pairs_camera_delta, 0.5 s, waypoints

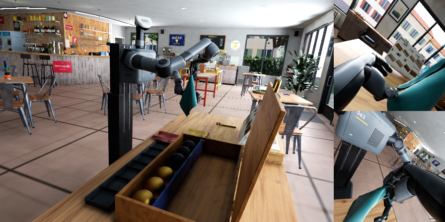R 188 -264 1495, -18 88 45, -51 -47 72, 0, tips 18 47 120, 25 59 125, 6 55 124, -13 51 121. L 204 -101 1599, 0 45 -89, -100 -5 -2, 44, tips 17 -16 123, 26 -77 124, 6 -77 125, -15 -78 121. Base. Camera 495, 6 -96 -26

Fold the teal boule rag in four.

R: position x=+0 y=+0 z=+0 thumb thumb_x=+4 thumb_y=+24 thumb_z=-15 index index_x=-2 index_y=-23 index_z=-11 middle middle_x=+0 middle_y=-8 middle_z=-5 ring ring_x=+0 ring_y=+0 ring_z=+0 | L: position x=+1 y=+15 z=-29 grip=+1 thumb thumb_x=+0 thumb_y=+0 thumb_z=+0 index index_x=+0 index_y=+1 index_z=+0 middle middle_x=+0 middle_y=+0 middle_z=+0 ring ring_x=+0 ring_y=+0 ring_z=+0 | base forward=+0 left=+0 turn_left=+0.0
